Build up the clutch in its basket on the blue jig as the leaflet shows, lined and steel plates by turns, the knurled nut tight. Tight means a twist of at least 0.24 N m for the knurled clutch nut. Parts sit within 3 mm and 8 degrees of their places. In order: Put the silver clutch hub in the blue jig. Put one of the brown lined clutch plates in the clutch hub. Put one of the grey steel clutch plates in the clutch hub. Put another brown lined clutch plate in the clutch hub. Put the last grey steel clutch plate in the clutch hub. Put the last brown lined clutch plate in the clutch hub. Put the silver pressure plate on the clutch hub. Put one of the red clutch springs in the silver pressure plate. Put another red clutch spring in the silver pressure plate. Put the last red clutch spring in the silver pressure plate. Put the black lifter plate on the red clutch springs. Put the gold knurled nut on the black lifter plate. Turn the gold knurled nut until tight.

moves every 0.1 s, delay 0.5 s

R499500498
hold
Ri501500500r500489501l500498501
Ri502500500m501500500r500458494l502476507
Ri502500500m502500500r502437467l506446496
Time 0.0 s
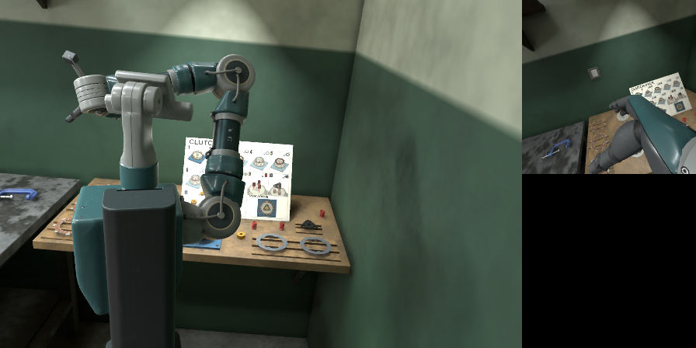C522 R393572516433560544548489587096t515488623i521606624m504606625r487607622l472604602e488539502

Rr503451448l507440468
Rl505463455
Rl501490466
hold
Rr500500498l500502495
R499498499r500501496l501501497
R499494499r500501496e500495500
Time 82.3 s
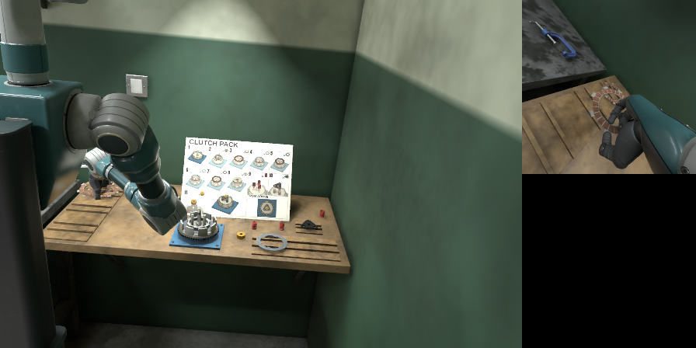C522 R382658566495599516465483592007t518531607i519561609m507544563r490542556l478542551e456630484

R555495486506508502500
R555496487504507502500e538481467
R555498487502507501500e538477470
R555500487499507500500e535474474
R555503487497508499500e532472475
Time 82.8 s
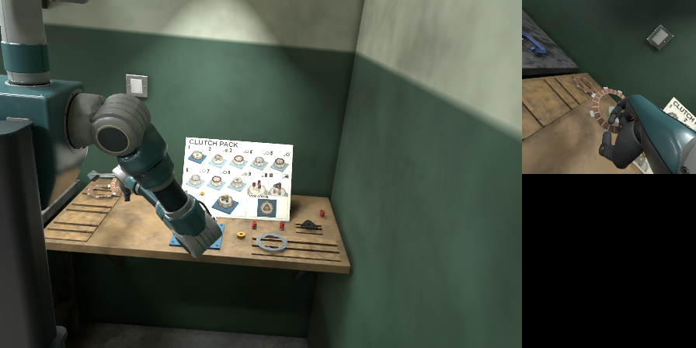C522 R407652559492593535476464590007t518531607i519561609m507544563r490542556l478542551e479628463

R555503487497508499500e530469477
R554504487497507499500
R550507488497506499500
R544512490497506499500
R527518493
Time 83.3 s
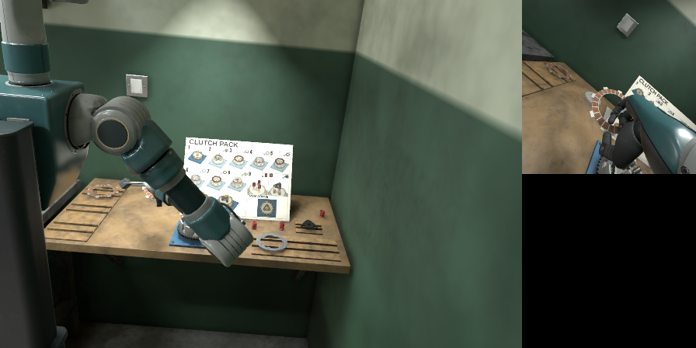C522 R437651552494592539489461591007t518531607i519561609m507544563r490542556l478542551e497616447

R511520496
R501513498500501500500
R499505499
hold
hold
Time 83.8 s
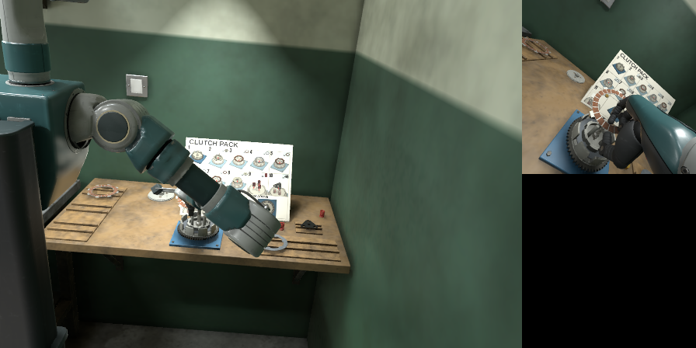C522 R463656546499594534499466594007t518531607i519561609m507544563r490542556l478542551e507604438

R498508500500498507500
R497517500500495513500
R498520500500496511500
R499517499500498505500
R498515499
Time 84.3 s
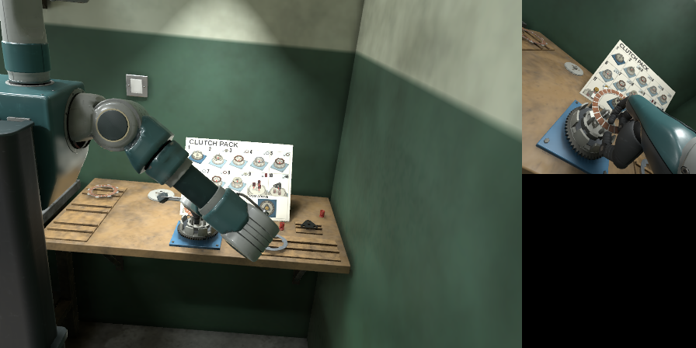C522 R464660546500594534500466594007t518531607i519561609m507544563r490542556l478542551e505606437

R498514499
R498509499
hold
hold
hold
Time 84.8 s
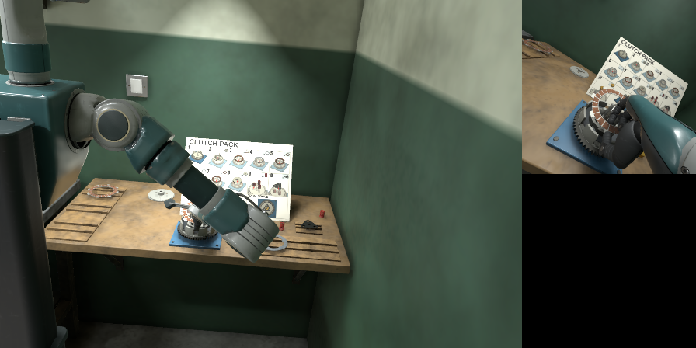C522 R463668546485593533500466594007t518531607i519561609m507544563r490542556l478542551e504608436

Rt502506497i501491495m500501499r500501499l500500499
Rt501504498i500493496
Rt501503498i501494497
Rt500502498i501495497m500499502r500500501l501499501
Rt500502499i501496498m500499503r500500502l501499502
Rt500501499i500497498r500499502
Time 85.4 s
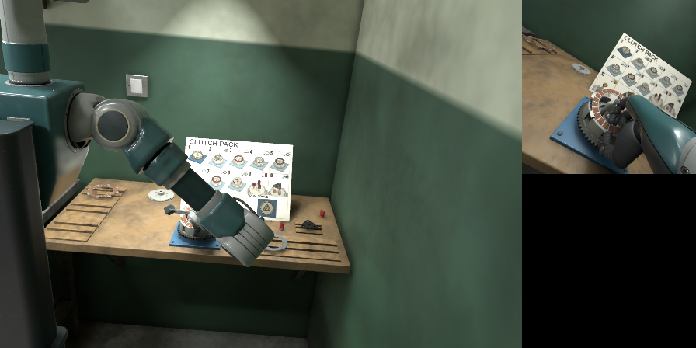C522 R463672546485593534500466594007t518531607i519561609m507544563r490542556l478542551e503609436

Ri500499500m500501499r500500499l500501500
Rt500499500i500501500m500501497l500500499
Rt500498500i500501500l500500499
Rt500497500i500503499m500500499
Rt500497501i500503500m500500501
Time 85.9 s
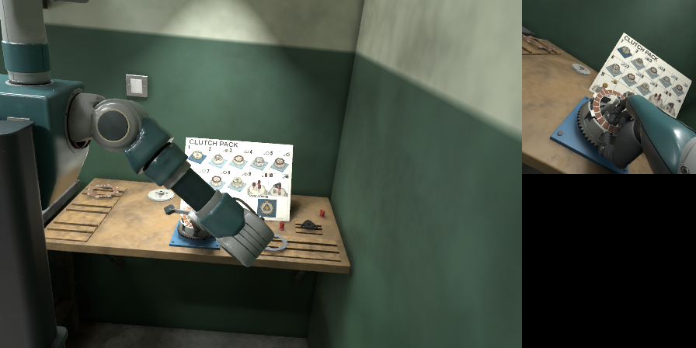C522 R463672546485593533500466594007t518531607i518561609m507544565r490542557l478541552e503609436

R499499499500500501500t500498500
Rt499500500i500502500m500499503r500499502l500500501
Rt500502499m500499506r500497503l501498503
Rt500502499i500500499m500500506r500499506l501498505
R499498499m500500506r500499504l501499503
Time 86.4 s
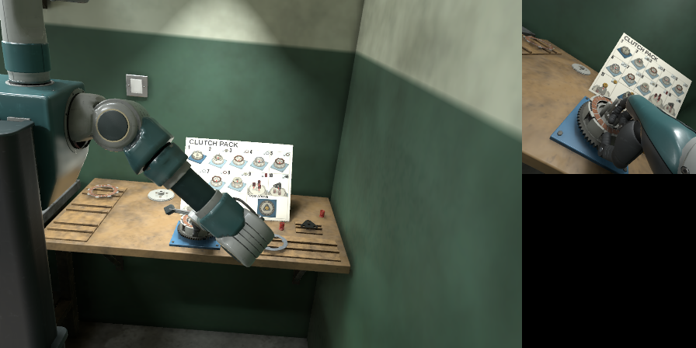C522 R463672546485593534500466594012t518528607i518564608m507545562r490542556l478541551e503609436

R499490499m500499505r500500503
R500479499m500499504r500500502l500500502
R500463500501500499500t499500500r500500502
R499452502503500499500r500500502e519473504
R497452509511502495500r500500502l501500502
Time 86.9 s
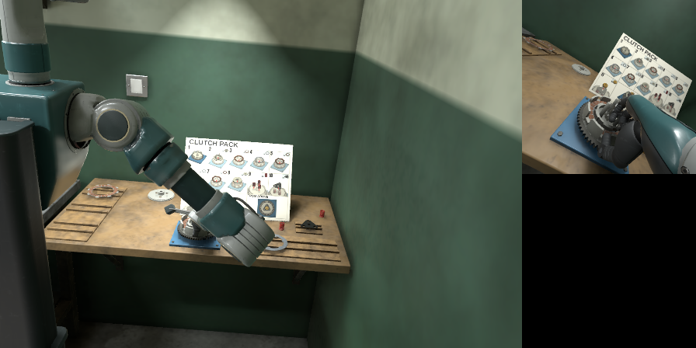C522 R463671546484593533500466594011t518529606i518565608m507545569r490540561l478539555e503609436

R496461516519503491500r500500502
R496473516521503491500
R497484512517503493500l500500501
R498494506510502496500
hold
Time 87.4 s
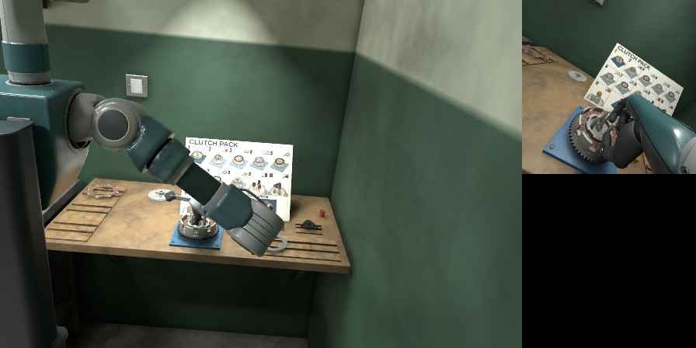C522 R463653548488591540500460592011t517529606i518565608m507543574r490540564l478539558e509602436

hold
R499500500
R500499500500501500500t500497500i499502500
R508499499500507502500
R519498497501514506500t500498500
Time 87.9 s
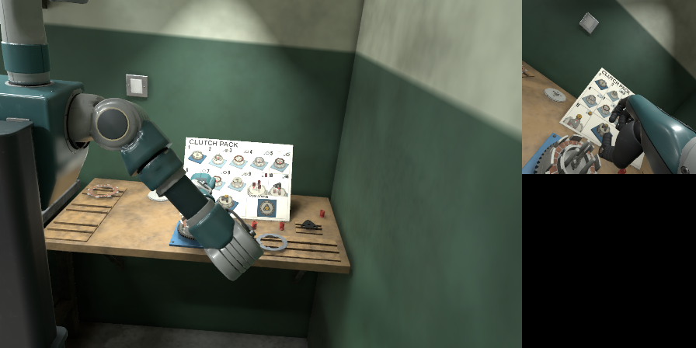C522 R463644554499580560498440580011t517529606i518565608m507543574r490540566l479539559e497615430

R531499495500522509500i500501500
R540500495499528511500e471521490
R543503496497531512500e473520499
R543505497495531512500
R542509498491531513500
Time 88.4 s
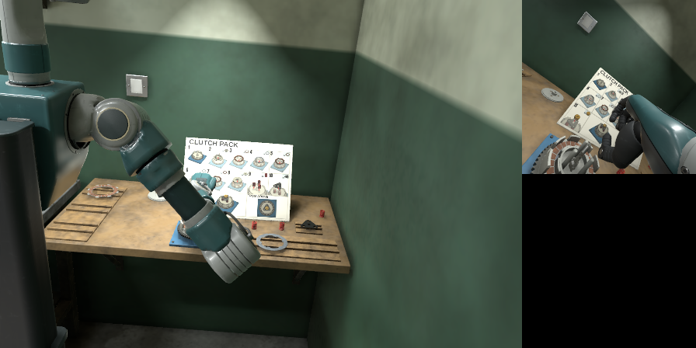C522 R465645554501580560505440580014t517526606i517567608m507543574r490540566l479539560e493618428

R540512499487530513500
R538516500484528513500
R536519500482526514500e498505542
R534521500480524515500e501500546
R533522500480523514500e501497549
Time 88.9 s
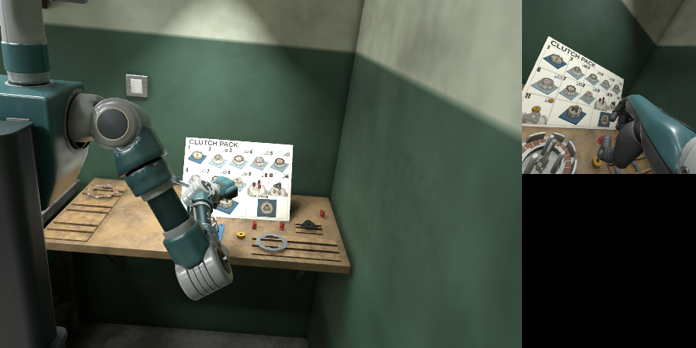C522 R487646552513584553554449567014t517526606i517568608m507543574r490540566l479539560e480628429

R530528500480522513500
R527534499482519512500
R517533499488512508500
R507529498495506503500
R501516498
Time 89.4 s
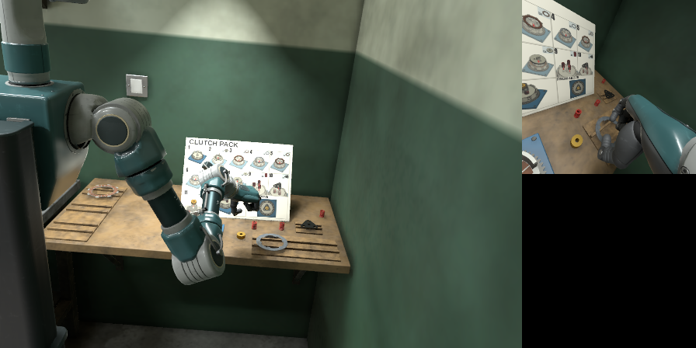C522 R507657550506598520590486542014t517526606i517568608m507543574r490540566l479539560e478631451

R499505498
hold
hold
R500508498500498500500
R501516496500497500500
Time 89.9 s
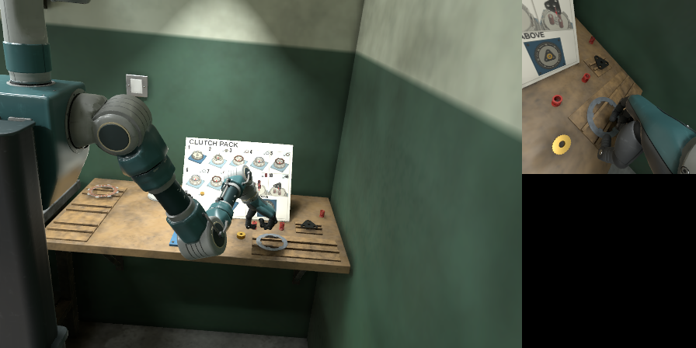C522 R516673550493600498598507520014t517526606i517568608m507544574r490540566l479539560e476630463

R501519495500497500500
R500517496
R499515497
R499512498501499500500
R499507499
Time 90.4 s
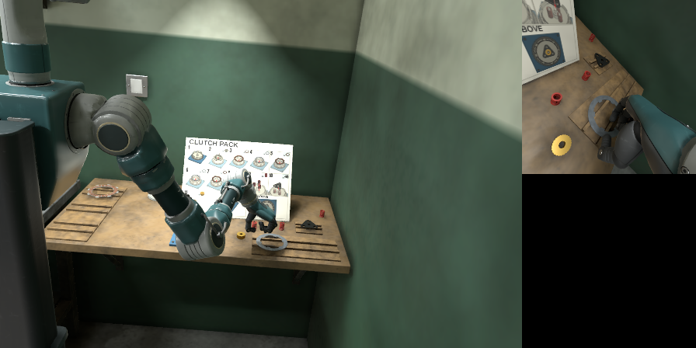C522 R517676549493600498597507521014t517526606i517568608m507544574r490540566l479539560e476630462

hold
hold
R500501499
Rt500502501i500497500
Rt501504501i501495500
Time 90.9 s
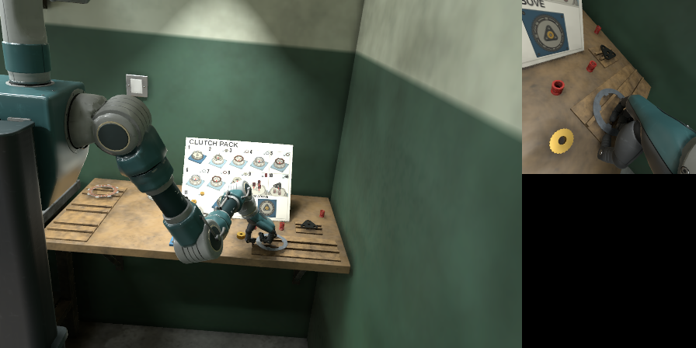C522 R517684548493600499597507524014t517527606i517568608m507544574r490540566l479539560e475631461

hold
Ri501495500
Rt500502501i500495500
Rt500502501i500495500
Rt500503501i500495500
Rt500499501i500499500
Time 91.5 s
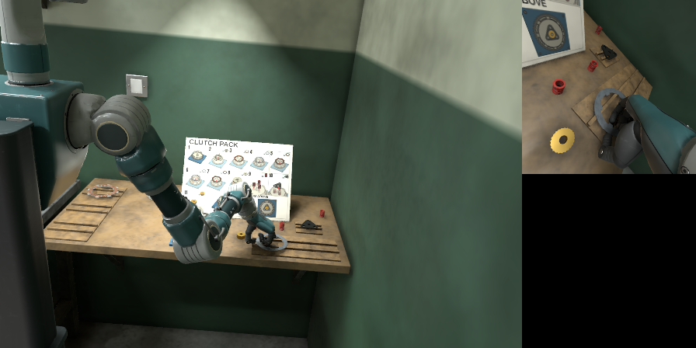C522 R517684548493600499597507524010t517529605i518563608m507544574r490540566l479539560e475631461

Rt501505498i501495496m500500499r500500499l500500499
Rt501511495i502489493m500500497r500500497l500500497
Rt502515494i503486492l501500497
Ri503487493m500500497r500500497
Rt501510495i502489495m500500497r500500497l501501498
Rt501507496i502492496m500500497l500500498
Rt500504497i501495497m500500497r500501498l500500498
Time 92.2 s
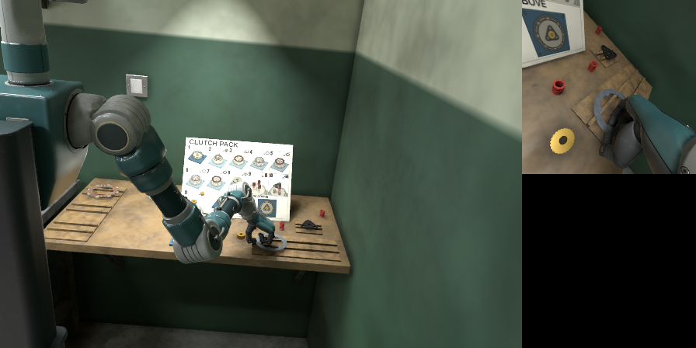C522 R517684548493600499597507524005t517531606i518558607m507544573r490540565l479539559e475631461

R500502498t500501498i500497499m500500499l500501499
R499498498
R499492498m500500502r500501501l500500501
R499485499l500499502
R500479499t500502498i501496498l500500501
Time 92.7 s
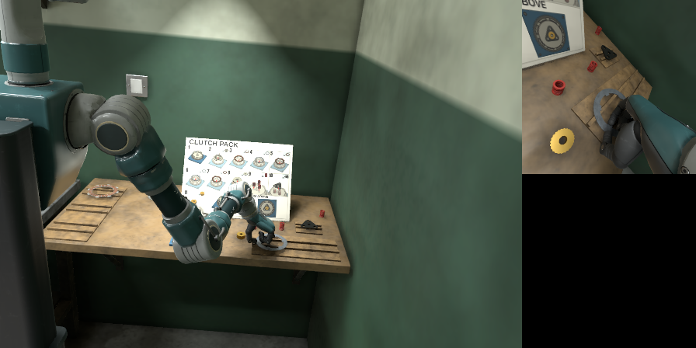C522 R517684548493600499597507524004t518532606i519559607m507544568r490540561l479540555e475631461

R499475499t500504499i501494498m500500499r500500499l500500499e508495501
R499473499t500504499m500500497r500500498l500501498e509495502
R499476499i501493497r500501497
R500482499m500501498l500501498
R499490500l501500499
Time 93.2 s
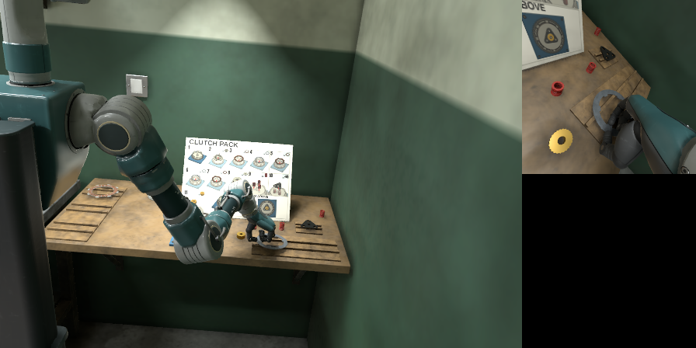C522 R517680548493600499597507524004t518532605i518559608m507544569r490541561l478540556e476630461

Rl501500500
R499499499m500500501r500499501
Rl500500501
Rm500499502r499499502
Rl500499501
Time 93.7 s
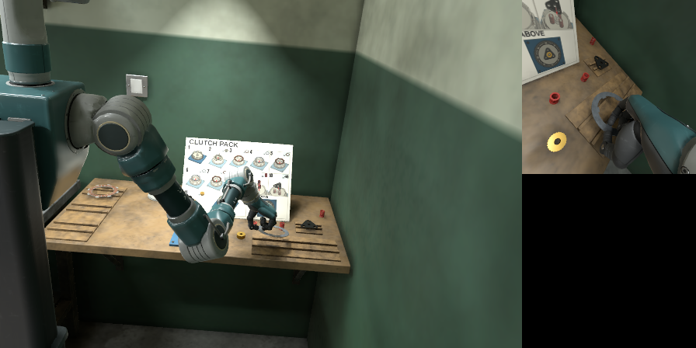C522 R517669548493600499597507524004t517533606i518559609m507544566r490542558l478541553e479629461

R498494499500500499500r500500501
R496485499500499498500
R488477499502496495500
R477474498505492490500
R466473497507489486500
R460473497508487484500
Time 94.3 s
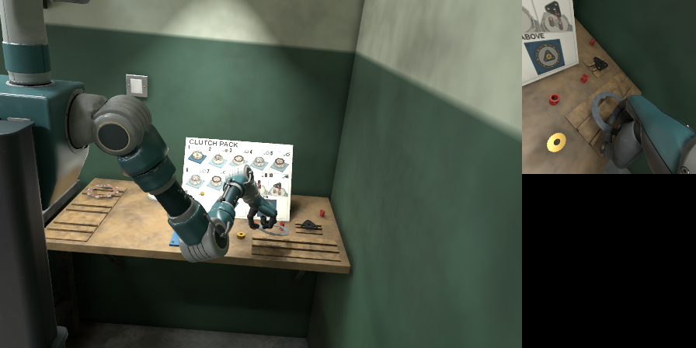C522 R517669548493600499597507524003t517533606i518559609m507543567r490541560l478540554e479629461

R457474498509485483500e501502478
R456476498508484483500
R456480497507483486500t500502498i501494496m500500501r500500501l501500501
R454486497506483489500
R453494498504482493500e501500487
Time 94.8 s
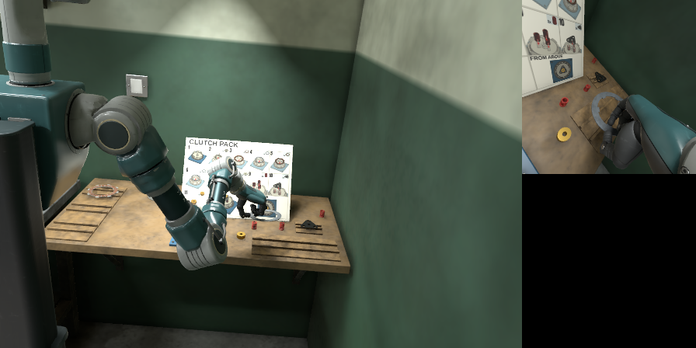C522 R505656548512599508591486538003t518533606i518559609m507543568r490541560l478540554e478631453

R452501499501482496500m500500502r500500501l500500501e502499490
R454507499499482500500e502499493
R454510499498482502500e501499495
R459515498497483503500
R467520498497486502500
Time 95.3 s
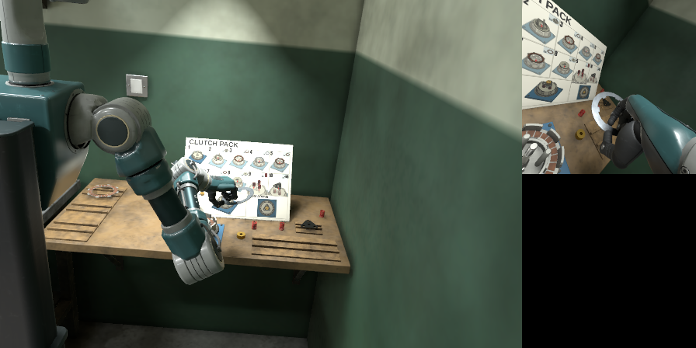C522 R482647548529592525570461560003t518533606i518559609m507543568r490541561l479540555e478631444

R477523499498491502500
R488520500
R496514499
R499507499
hold
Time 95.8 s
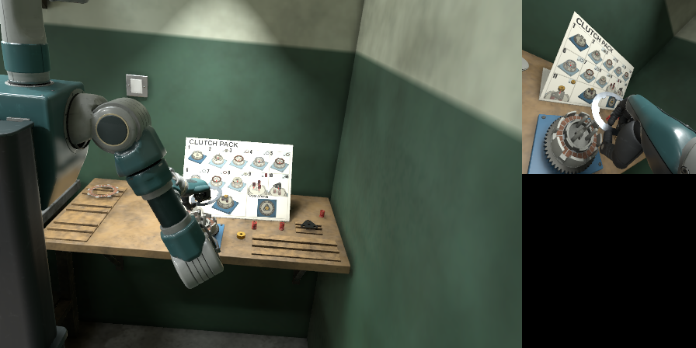C522 R460654548519594529550465579003t518533606i518559609m507543570r490541562l479540556e477631442

R499499499500499500500
hold
hold
R502506499504496507500
R505513500507493512500
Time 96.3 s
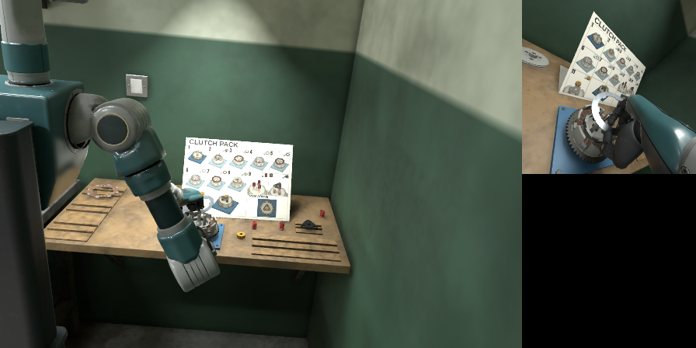C522 R458660549517594529547466581003t518533606i518559609m507543570r490541562l479540556e476632441

R505516498506494510500
R502515499503497505500
R499515499e501499497
R499514500
R499509499
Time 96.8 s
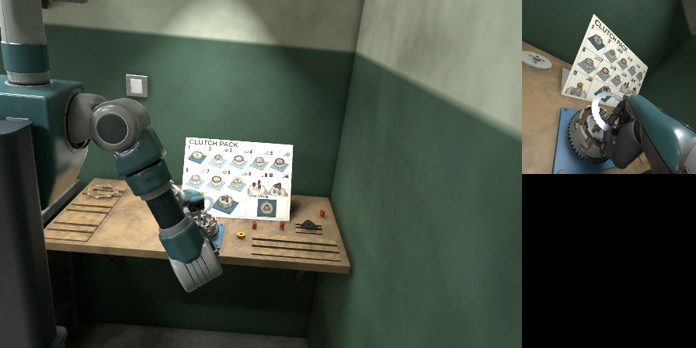C522 R459663549505593535545466583003t518533606i518559609m507543570r490541562l479540556e479630437

Rt499501499
hold
hold
hold
Rm500500499
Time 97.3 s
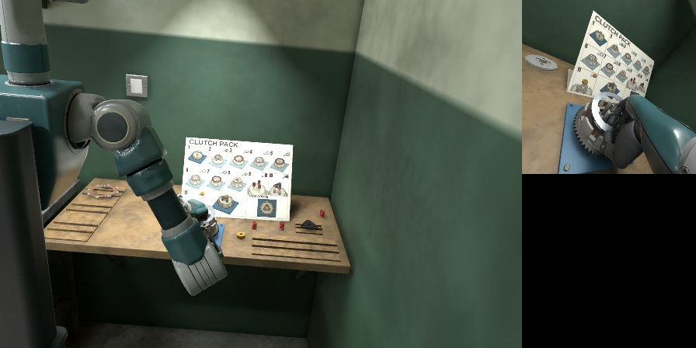C522 R459670549502593537545466583003t518533606i518559609m507543570r490541562l479540556e480629434

Rt501502499m500501498r500500499l500500499
Ri501495497m500500497r500500497l500501498
Ri501495498m500500497
Rt500501500i501496498l500500498
Ri500498499m499500501r500500501l501499500
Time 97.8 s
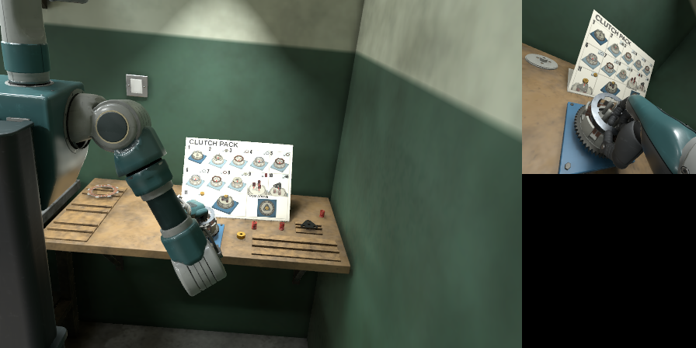C522 R459670549502593537545466583002t517534605i518558608m507543570r490541562l479540556e480629434

Rt499500501i500501499m499500505r499500503l501498503
Ri499503500m500500503r500499504
R499498499i499504500m500500502r500500502l500499503
R499491499t500499501i500502500m500500502r500500502
R499482499r500500502l500500502
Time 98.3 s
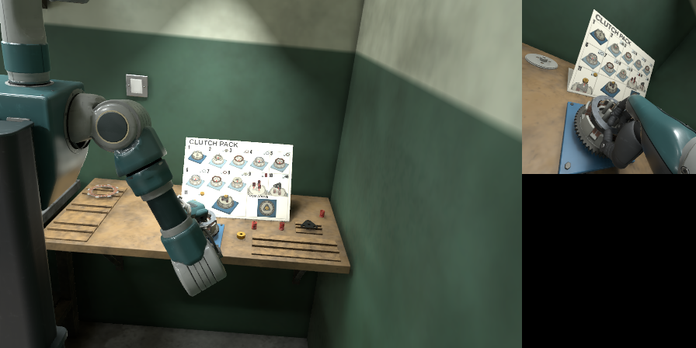C522 R459670549503593537545466583000t518535605i519556608m507544566r490541559l479540554e480629434

R500468500m500500502r500500502
R500458501502500500500m500500502r500500502e514492506
R501456505509500498500m500500502l500501501e508495501
R503461509517500495500m500500502e498501494
R503472510518501495500e491505491
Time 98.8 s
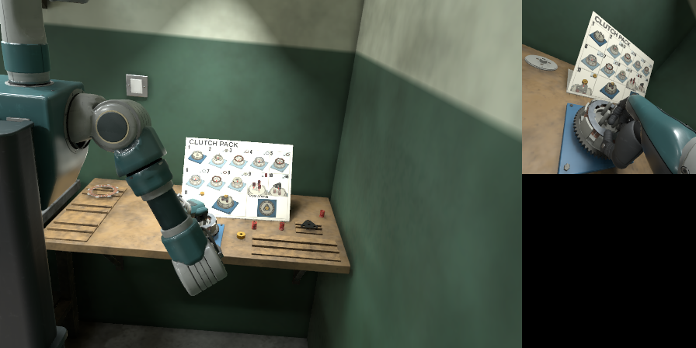C522 R458665549503593537545466583003t518534607i518560608m506543571r490540564l479538558e480629435

R502483508515501496500e490505492
R500493504509500498500
R499498501
hold
hold
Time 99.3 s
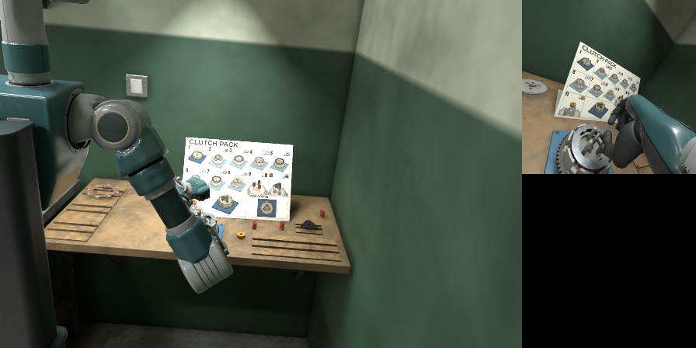C522 R460647553507584553543449575003t518534607i518560608m506543574r490540566l479539560e482628434

R493505493497503499500t500494500i499506500
R486512486493505498500t499489500i498511500
R480517480491506497500t499485501i498516500
R480519478490507496500t498487504i498517506
R480521478490507497500t497485511i498517514
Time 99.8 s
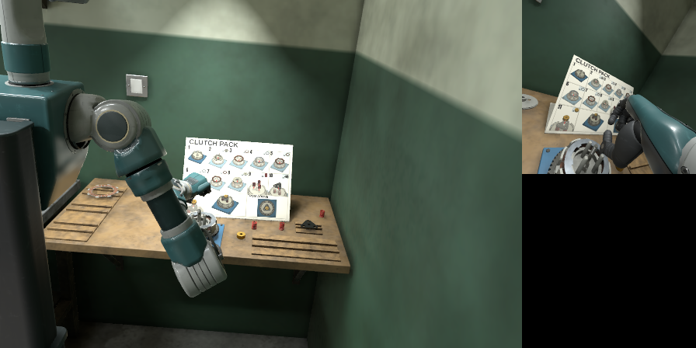C522 R461645554509580559542443571003t518533607i518560608m506543574r490540566l479539560e480629433

R481523481490507497500t498484515i499517515
R485527486492506497500t501485512i500509510e480507500
R489530492494505498500i501505504
R495530498496503499500i500502501
R499525502t501497501i500502500
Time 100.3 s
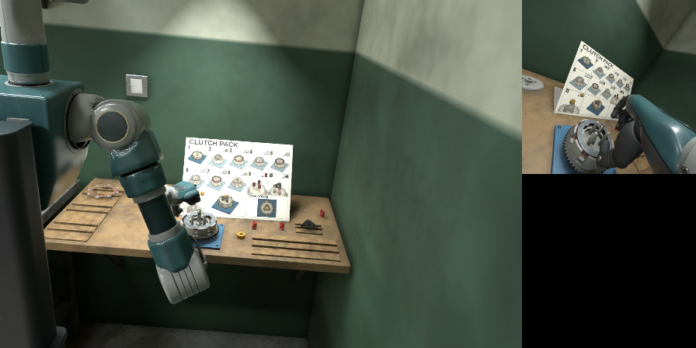C522 R452655544519588544548453574038t515512615i515587619m506543574r490540566l479539560e469634431

R501514503t499498500
hold
R499500499
Rt499500500
hold
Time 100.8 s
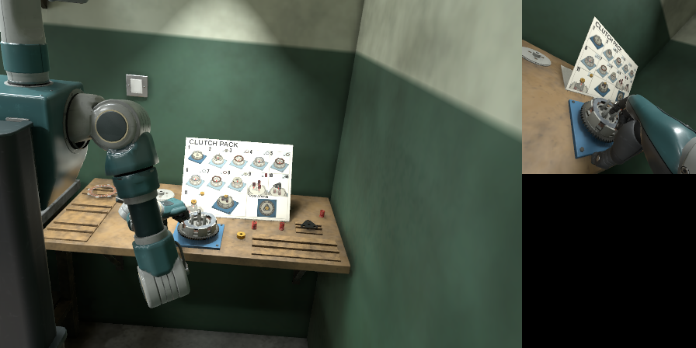C522 R449668541524591535552458574055t517499625i515595626m506543574r490540566l479539560e461637431

hold
R499504501
R499509501
R499510501
R499508501
R499505501
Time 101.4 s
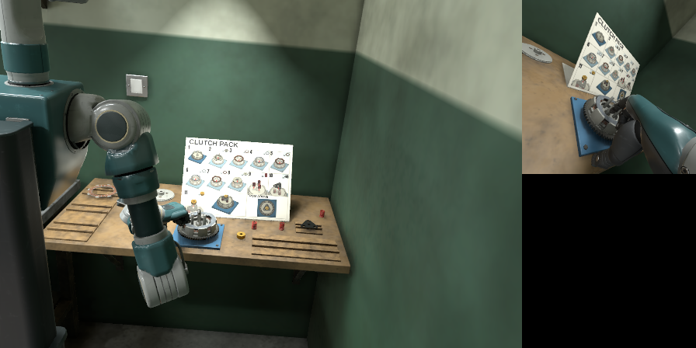C522 R449670542524591535552458574057t515498625i515596626m506543574r490540566l479539560e461637431

R499503500
R499502498
hold
R498501498
R497501498i500498500
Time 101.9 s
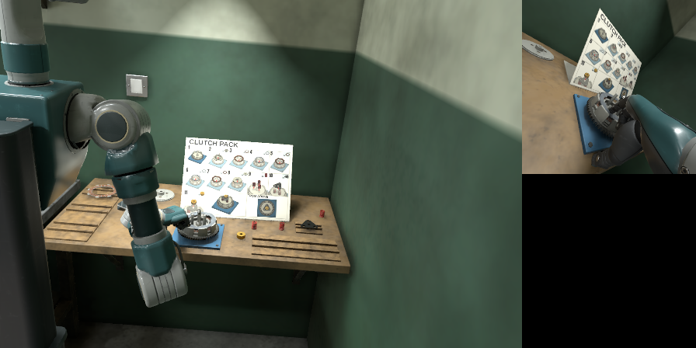C522 R449674543524591535552458574057t515498625i515596625m506543574r490540566l479539560e460637432

hold
R498500498
R498500498i500497501
R498500498i500496501
hold
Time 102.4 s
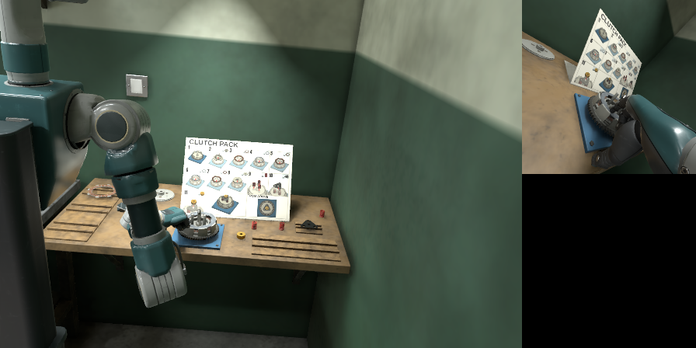C522 R448674542524590535552457574058t515498625i515598625m506543574r490540566l479539560e460637431

R499500499
R499495499i500496501
R499489499i500501500
R499487500e505499502
R499488500
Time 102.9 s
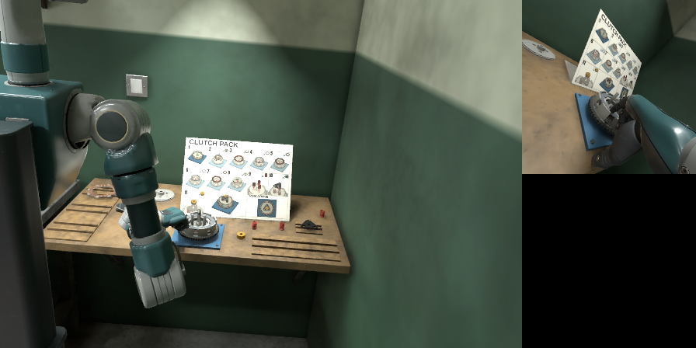C522 R448674541524590535552457574057t515498625i515597625m506543574r490540566l479539560e459637431

R499492500
hold
hold
hold
R500489499t500505500i500496500
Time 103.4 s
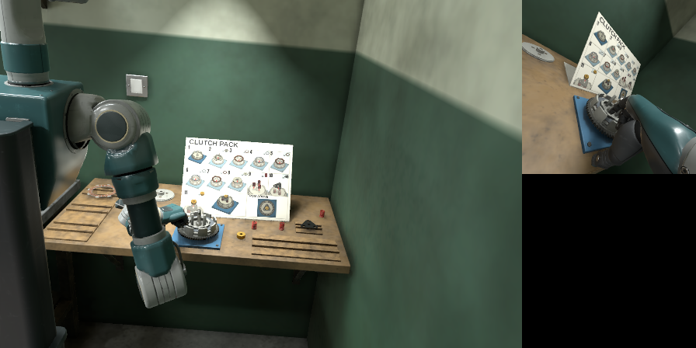C522 R448670541524591535552458574056t515498625i515595626m506543574r490540566l479539560e460637431

R500476500t500508497i500490492
R502463503502499500500t500510491i500489490
R505457509505499500500t501512484i501490484e509498509
R511460519511499501500t501509486i502490489e514497511
R516468527516498502500t501511491i501490494
R515478525515498502500t500507497i499501500
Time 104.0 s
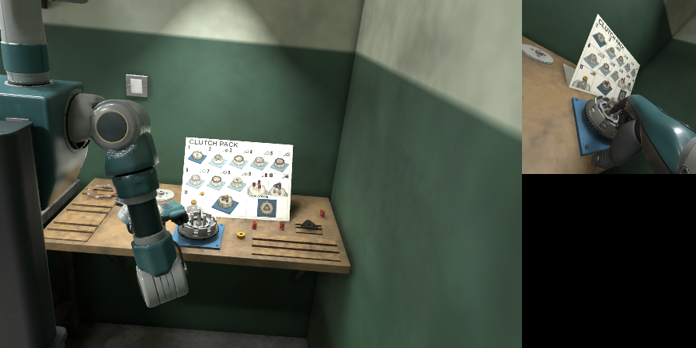C522 R448666541524591535552458574052t515501625i515592626m506543574r490540566l479539560e461637431

R510485517511498501500t500506498i500497498m500500499r500500499l500500499
R504491508506499501500t500500499i501496499m500501500r500499500l501500500
R501496502503500500500t501502499i501494499r500500501
R499499500m500500501r500500501
Rt500502500
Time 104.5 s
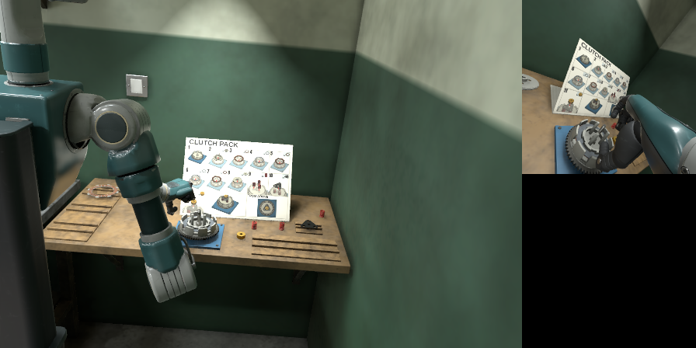C522 R453648551521584550551446568025t516519607i516574608m506543574r490540566l479539560e466636436

Ri500499500
Rt500506498i501492497m500500498r500500498l500500498
Rt500500501i500499500m500500499r500500499l499500500 B501499503
Rt500500501i499502501r499500500 B502496513
R499500499i499504501m500500501r500500501l500500501 B505492528
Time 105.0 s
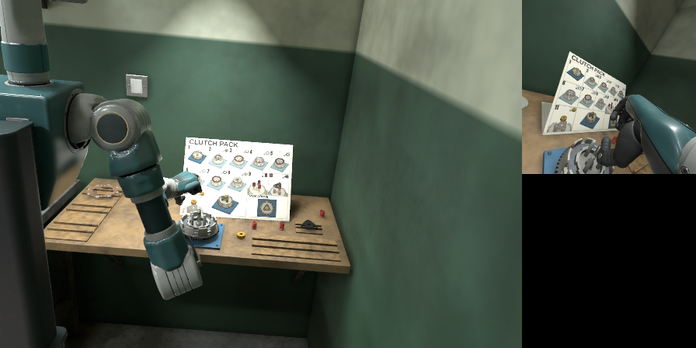C522 R455644555520580557550442564019t517523606i517570608m506544574r490540566l479539560e467636437

B507487543
B510483556
B512481566
B514479572
B514478575
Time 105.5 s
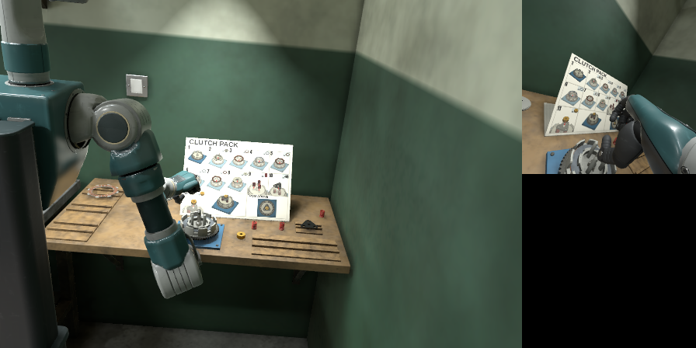C522 R451644558517580558547442566016t517525607i517569607m506543574r490540566l478539560e468636440

B514478576
B514480574
B513481568
B511483559
B508486548
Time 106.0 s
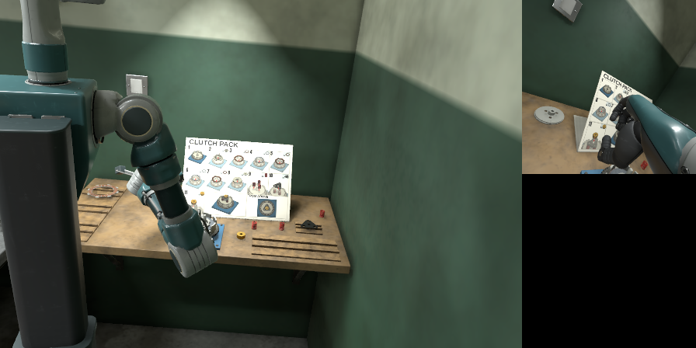C522 R427645575502580560529442576016t517525607i517569607m506543574r490540566l479539560e473636463

B506490534
B503495519
hold
hold
hold
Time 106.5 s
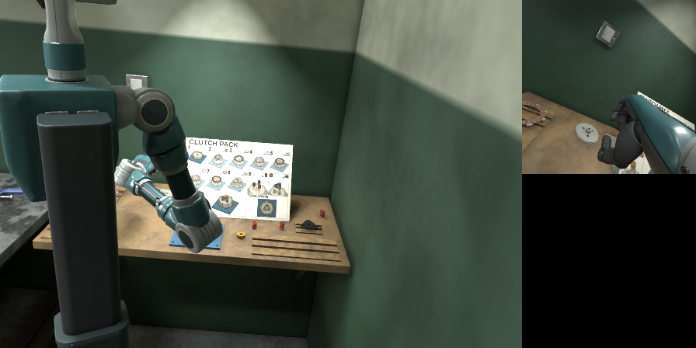C522 R405645585490580560513442580016t517525607i517569607m506543574r490540566l479539560e472636487

hold
hold
hold
hold
hold
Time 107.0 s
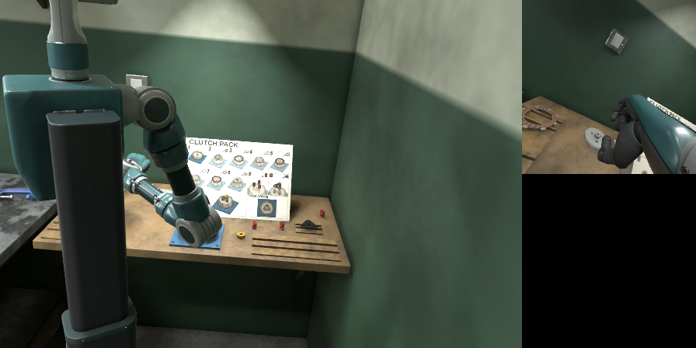C522 R401645585488580559511442581016t517525607i517569607m506543574r490540566l479539560e472636490

R488503492500499502500
R474507487498497504500
R457512485495495505500
R447515490491495505500e464509508
R443519505485496500500e452507527
R443521521479496494500e447499552
